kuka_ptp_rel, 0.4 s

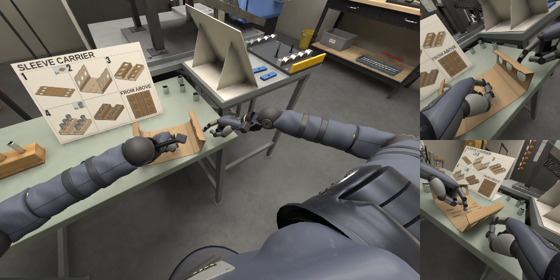R joints 4 71 -21 118 69 -34 23, 473 -265 25, 7 40 -91, 96 24 17, 0, tips 33 78 95, 30 111 121, 6 41 64, -10 37 59, -22 37 54. L joints 64 18 -83 105 32 -69 78, 494 -93 26, -3 -25 -97, -96 29 -4, 0, tips 33 -78 94, 27 -97 125, 5 -40 64, -10 -38 59, -22 -37 55. Torso joints 678. Base. Camera 118 -38 534, 56 -30 -77, -48 -88 0

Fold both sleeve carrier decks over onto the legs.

R: PTP_REL {A1 0.16, A2 -0.06, A3 -0.01, A4 0.06, A5 -0.08, A6 -0.21, A7 0.12}
R: SET_index({index_x -0.9, index_y -0.4, index_z 0.0})
L: PTP_REL {A1 4.90, A2 9.50, A3 5.09, A4 6.78, A5 10.89, A6 3.94, A7 -8.39}
L: SET_index({index_x 2.1, index_y -14.5, index_z -4.3})
